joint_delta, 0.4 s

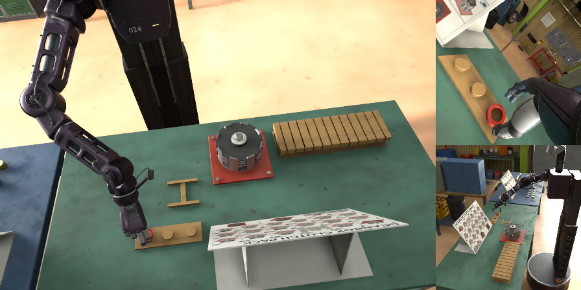R joints 62 32 -92 71 33 -43 59, 610 -153 56, 4 -8 -100, 99 10 3, 51, tips 13 7 105, 20 72 105, 6 71 105, -8 34 55, -18 33 50. Torso joints 801. Base. Camera 987 17 912, -57 11 -81, 27 96 -6

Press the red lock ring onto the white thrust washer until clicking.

R469473500458433510527501t500500500i500500500m500500500r500500500l500500500 B500500500
